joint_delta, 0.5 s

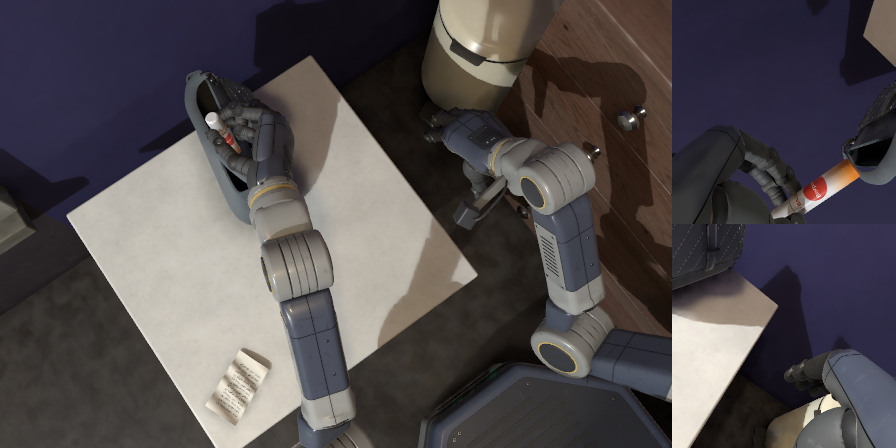R joints -26 52 21 90 -21 -101 -4, 583 -120 634, 0 0 -100, 100 0 0, 96, tips 15 -12 123, 21 106 124, 4 106 125, -13 107 122, -28 104 102. L joints 11 69 -29 67 26 -56 -77, 770 142 784, 87 37 -32, -36 93 10, 12, tips 15 -32 125, 24 -59 126, 6 -58 125, -10 -43 56, -22 -41 51. Torso joints 188. Camera 436 203 1610, 18 -12 -98, -58 -81 0

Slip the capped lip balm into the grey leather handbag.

L477553496341580603367488t500489497i499504498m500506497r500500500l500500500
